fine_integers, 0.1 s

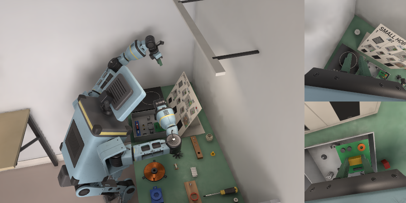R 478 -49 72, 1 0 -100, -31 -95 0, 35. L 663 270 353, 29 -1 -96, 0 -100 1, 22. Base. Camera -58 -1140 1454, 30 67 -68, 88 -47 -8
47801,-4905,7164,-31008,4997,-85,3507,66259,27007,35255,30939,33,4655,2205,0,0,0

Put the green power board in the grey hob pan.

47701,-4900,5064,-30987,5133,-85,0,66268,27004,35253,30940,34,4654,2205,-13,15,0
